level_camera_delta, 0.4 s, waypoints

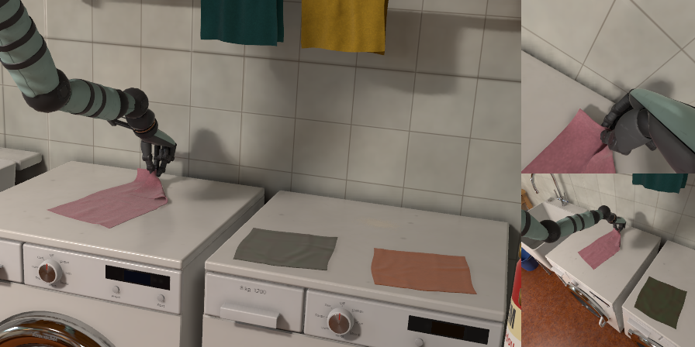R -256 584 2003, 0 100 0, 47 0 88, 0, tips 15 43 122, 21 55 125, 5 53 124, -12 43 56, -28 40 51. Base. Camera 621, 1 28 96, 100 -5 0

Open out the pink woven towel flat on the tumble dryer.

R502516504t501506498i500496499m500499499r500500500l500500500 B500500500
